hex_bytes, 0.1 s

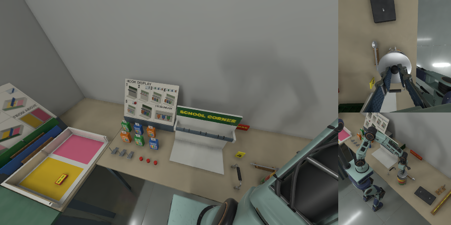R 565 527 165, 0 100 0, -4 0 -100, 22. Base. Camera 739, 0 69 73, 100 0 0

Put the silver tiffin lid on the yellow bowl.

800810837800800800EC9800800800
